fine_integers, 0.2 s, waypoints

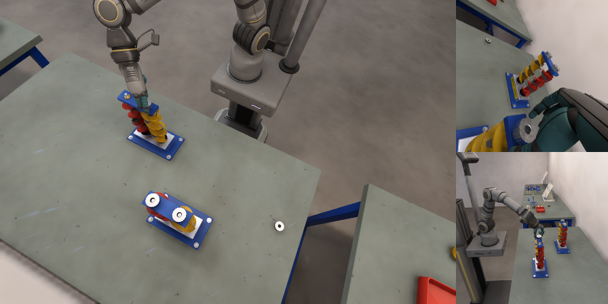R 459 -153 1014, 0 -1 -100, 77 63 0, 31, tips 13 9 105, 13 68 106, 6 37 63. Base. Camera 707 188 1502, -41 -12 -90, -44 89 8
45905,-15328,101393,13433,28372,-97,3129,1295,874,10461,1301,6842,10557,555,3684,6262,0,0,0

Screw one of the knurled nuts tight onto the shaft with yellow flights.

45887,-15340,101283,4827,31077,-41,2749,1295,1169,10462,1302,6560,10556,555,3689,6292,8,-6,0
